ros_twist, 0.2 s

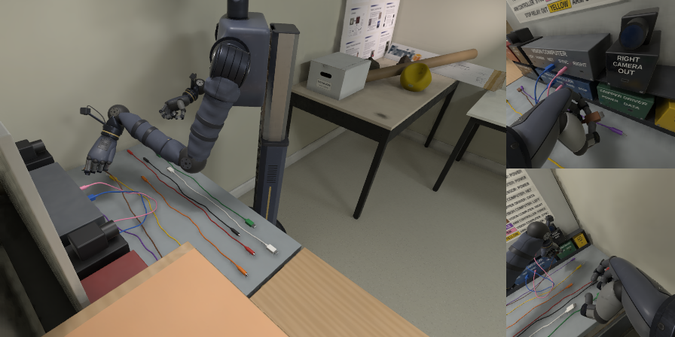R 319 -84 161, 0 87 -50, 100 1 0, 13, tips 17 27 107, 17 67 108, 6 43 74, -10 40 66, -21 39 59. L 550 235 117, 44 4 -90, 2 -100 -3, 6, tips 18 -32 107, 18 -60 109, 7 -45 65, -10 -42 58, -22 -41 53. Base. Camera 58 1108 786, -7 -80 -59, -100 4 6

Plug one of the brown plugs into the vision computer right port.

right_twist: {linear: {x: 0.000, y: 0.000, z: 0.000}, angular: {x: 0.00, y: 0.00, z: 0.00}}
right_gripper: {position: 0.013}
right_thumb: {thumb_x: 0.000, thumb_y: 0.000, thumb_z: 0.000}
right_index: {index_x: 0.000, index_y: 0.000, index_z: 0.000}
right_middle: {middle_x: 0.000, middle_y: 0.000, middle_z: 0.000}
right_ring: {ring_x: 0.000, ring_y: 0.000, ring_z: 0.000}
right_little: {little_x: 0.000, little_y: 0.000, little_z: 0.000}
left_twist: {linear: {x: -0.010, y: 0.034, z: 0.034}, angular: {x: 0.03, y: 0.00, z: 0.53}}
left_gripper: {position: 0.000}
left_thumb: {thumb_x: 0.000, thumb_y: 0.000, thumb_z: 0.000}
left_index: {index_x: 0.000, index_y: 0.000, index_z: 0.000}
left_middle: {middle_x: 0.000, middle_y: 0.000, middle_z: 0.000}
left_ring: {ring_x: 0.000, ring_y: 0.000, ring_z: 0.000}
left_little: {little_x: 0.000, little_y: 0.000, little_z: 0.000}
cmd_vel: {linear: {x: 0.000, y: 0.000}, angular: {z: 0.00}}
